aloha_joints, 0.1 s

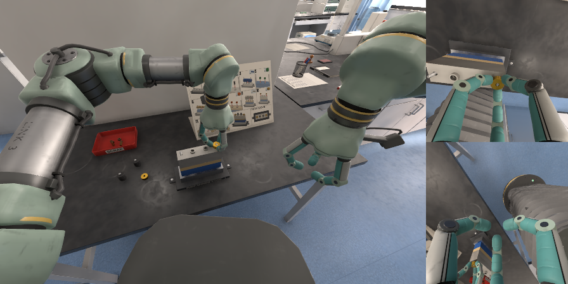R joints 102 48 -70 134 -113 133 82, 328 -208 1031, 0 0 -100, -76 65 0, 24, tips 0 -20 132, 18 10 133, -17 10 132. L joints 104 15 -93 98 -111 107 16, 463 11 969, 0 0 -100, 84 -54 0, 19, tips 0 17 147, 14 -9 146, -17 -8 146. Torso joints 297. Base. Head 3 45. Camera 107 2 1334, 70 4 -71, 5 -100 0
[1.819, 0.268, -1.631, 1.713, -1.935, 1.869, 0.272, 0.13, 0.000, 0.017, 0.147, 0.014, -0.009, 0.146, -0.017, -0.008, 0.146, 1.776, 0.845, -1.218, 2.331, -1.964, 2.314, 1.425, 0.17, 0.000, -0.020, 0.132, 0.018, 0.010, 0.133, -0.017, 0.010, 0.132, 0.297, 0.000, 0.000, 0.000, 0.053, 0.785]

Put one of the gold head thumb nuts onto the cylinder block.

[1.859, 0.267, -1.687, 1.712, -1.868, 1.801, -0.366, 0.03, 0.000, 0.008, 0.143, 0.006, 0.000, 0.141, -0.005, -0.004, 0.141, 1.776, 0.844, -1.219, 2.331, -1.965, 2.314, 1.426, 0.17, 0.000, -0.020, 0.132, 0.018, 0.010, 0.133, -0.017, 0.010, 0.132, 0.297, 0.000, 0.000, 0.000, 0.053, 0.786]
